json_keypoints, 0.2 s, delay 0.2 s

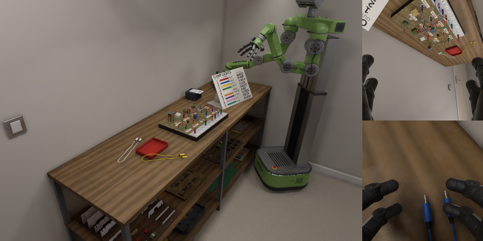R 646 -428 29, 63 25 -74, 38 -93 0, 58, tips 18 -37 137, 18 37 137, -18 35 136, -18 -37 137. L 557 121 474, 70 12 -71, -18 98 0, 126, tips 18 74 147, 18 -74 147, -18 -74 146, -18 74 147. Base. Camera 1211 1965 921, -8 -88 -47, -100 10 0
{"right": {"points": [571.3, -458.0, 117.3, 631.8, -391.5, 28.7, 661.1, -463.8, 28.8], "thumb": [18.4, -37.1, 137.2], "index": [18.4, 36.9, 137.4], "middle": [-18.4, 35.3, 136.4], "ring": [-18.4, -36.8, 137.5]}, "left": {"points": [473.4, 106.2, 558.5, 544.2, 193.0, 473.8, 569.9, 49.2, 473.8], "thumb": [18.3, 74.2, 146.8], "index": [18.4, -73.8, 146.5], "middle": [-18.4, -74.4, 146.5], "ring": [-18.4, 73.6, 146.5]}, "base": [0.0, 0.0, 0.000]}

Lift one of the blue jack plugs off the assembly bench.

{"right": {"points": [578.0, -469.5, 114.1, 638.1, -402.8, 25.4, 667.4, -475.5, 25.1], "thumb": [18.4, -36.8, 137.3], "index": [18.4, 37.4, 137.5], "middle": [-18.4, 37.2, 137.3], "ring": [-18.4, -36.7, 137.3]}, "left": {"points": [476.2, 105.3, 557.5, 546.9, 192.1, 472.7, 572.6, 48.3, 472.6], "thumb": [18.3, 74.3, 146.3], "index": [18.4, -74.2, 146.4], "middle": [-18.4, -74.3, 146.5], "ring": [-18.4, 74.0, 146.4]}, "base": [0.1, 0.1, 0.000]}
